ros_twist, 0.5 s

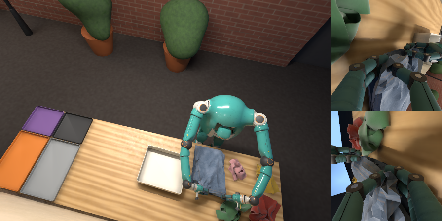R 614 -40 879, 2 80 -60, 17 -59 -79, 0, tips 0 -9 146, 12 4 147, -12 8 148. L 617 88 902, 2 -71 -71, -3 -71 71, 0, tips 0 8 146, 12 -5 146, -12 -8 147. Base. Camera 833 -421 2483, -48 -6 -87, -22 97 5

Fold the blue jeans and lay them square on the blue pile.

right_twist: {linear: {x: -0.002, y: -0.004, z: 0.009}, angular: {x: 0.00, y: 0.00, z: 0.00}}
right_gripper: {position: 0.000}
right_thumb: {thumb_x: 0.000, thumb_y: 0.000, thumb_z: 0.000}
right_index: {index_x: 0.000, index_y: 0.000, index_z: 0.000}
right_middle: {middle_x: 0.000, middle_y: 0.000, middle_z: 0.000}
left_twist: {linear: {x: -0.002, y: -0.002, z: 0.006}, angular: {x: 0.00, y: 0.00, z: 0.00}}
left_gripper: {position: 0.000}
left_thumb: {thumb_x: 0.000, thumb_y: 0.000, thumb_z: 0.000}
left_index: {index_x: 0.000, index_y: 0.000, index_z: 0.000}
left_middle: {middle_x: 0.000, middle_y: 0.000, middle_z: 0.000}
cmd_vel: {linear: {x: 0.000, y: 0.000}, angular: {z: 0.000}}
